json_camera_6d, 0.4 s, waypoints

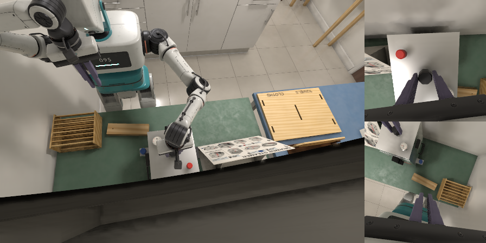R -319 -142 638, -2 45 89, -95 28 -16, 12. L -40 139 772, -9 38 92, -96 21 -18, 43. Base. Camera 1056, 8 -39 -92
{"right": {"position": [-0.319, -0.142, 0.638], "rotation": [0.326, 0.846, -0.423, -0.945, 0.282, -0.163], "gripper": 0.012}, "left": {"position": [-0.040, 0.139, 0.772], "rotation": [0.258, 0.900, -0.351, -0.962, 0.206, -0.179], "gripper": 0.043}, "base": [0.000, 0.000, 0.000]}

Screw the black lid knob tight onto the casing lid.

{"right": {"position": [-0.320, -0.142, 0.637], "rotation": [0.336, 0.839, -0.429, -0.942, 0.289, -0.172], "gripper": 0.012}, "left": {"position": [-0.041, 0.139, 0.771], "rotation": [0.225, 0.907, -0.356, -0.970, 0.175, -0.166], "gripper": 0.031}, "base": [0.000, 0.000, 0.000]}
